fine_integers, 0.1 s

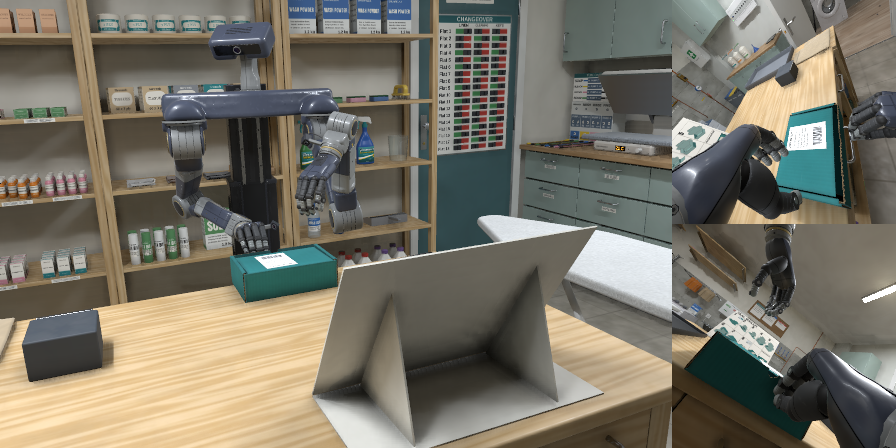R 383 -47 913, 82 8 -57, 57 6 82, 0, tips 15 42 125, 21 53 126, 4 51 126, -13 52 122, -28 53 109. L 456 76 1043, 5 -5 -100, -62 78 -7, 50, tips 15 -14 125, 21 -79 125, 4 -80 126, -12 -80 122, -27 -82 109. Base. Camera 1783 -248 1347, -93 27 -25, 29 96 -3
38321,-4656,91251,15740,17335,9017,0,1483,4151,12453,2069,5323,12593,434,5078,12562,-1270,5159,12155,-2796,5301,10944,45598,7616,104336,-10197,29416,-1013,4984,1500,-1443,12453,2074,-7888,12516,383,-7965,12564,-1236,-7969,12164,-2745,-8169,10927,0,0,0

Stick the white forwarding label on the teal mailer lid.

38734,-2846,90522,15759,17337,9018,39,1633,5363,12046,2068,4730,12332,427,4886,12406,-1267,5116,12148,-2795,5357,10940,45184,10871,105220,-10669,29232,-1238,5003,1425,-1460,12447,2076,-7926,12520,386,-7984,12560,-1251,-8013,12143,-2751,-8186,10938,15,3,3
